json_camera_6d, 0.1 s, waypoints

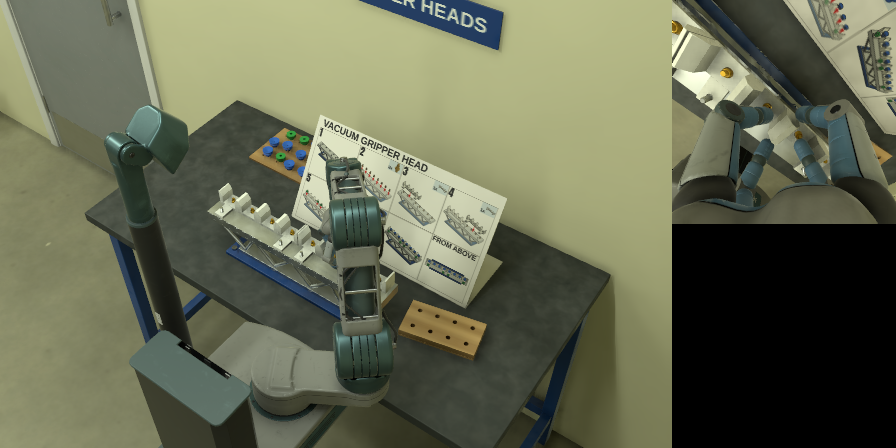R 23 74 1932, 3 70 71, 80 41 -44, 47, tips 0 -32 157, 34 0 158, 0 34 157, -34 0 157. Base. Camera 1579, -3 -70 -71
{"arm": {"position": [0.023, 0.074, 1.932], "rotation": [0.605, -0.581, 0.544, 0.796, 0.415, -0.441], "gripper": 0.047, "thumb": [0.000, -0.032, 0.157], "index": [0.034, 0.000, 0.158], "middle": [0.000, 0.034, 0.157], "ring": [-0.034, 0.000, 0.157]}, "base": [0.000, 0.000, 0.000]}

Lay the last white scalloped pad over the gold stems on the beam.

{"arm": {"position": [0.022, 0.075, 1.934], "rotation": [0.603, -0.581, 0.547, 0.797, 0.414, -0.440], "gripper": 0.063, "thumb": [0.000, -0.040, 0.159], "index": [0.035, 0.000, 0.157], "middle": [0.000, 0.041, 0.159], "ring": [-0.034, 0.000, 0.157]}, "base": [0.000, 0.000, 0.000]}
